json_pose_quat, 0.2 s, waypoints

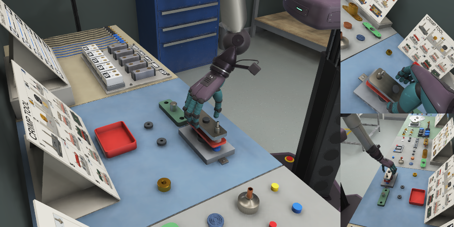R 454 259 873, 0 1 -100, 86 51 0, 62, tips 15 8 124, 21 86 126, 4 85 126, -12 86 122, -27 87 109. Camera 580 995 1401, -2 -83 -56, -100 5 -4
{"arm": {"position": [0.454, 0.259, 0.873], "rotation": [0.003, -0.494, -0.870, -0.001], "gripper": 0.062, "thumb": [0.015, 0.008, 0.124], "index": [0.021, 0.086, 0.126], "middle": [0.004, 0.085, 0.126], "ring": [-0.012, 0.086, 0.122], "little": [-0.027, 0.087, 0.109]}}

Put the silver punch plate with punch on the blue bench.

{"arm": {"position": [0.455, 0.260, 0.869], "rotation": [0.002, -0.494, -0.870, -0.002], "gripper": 0.056, "thumb": [0.015, 0.013, 0.124], "index": [0.021, 0.082, 0.126], "middle": [0.004, 0.080, 0.126], "ring": [-0.012, 0.081, 0.122], "little": [-0.027, 0.083, 0.109]}}
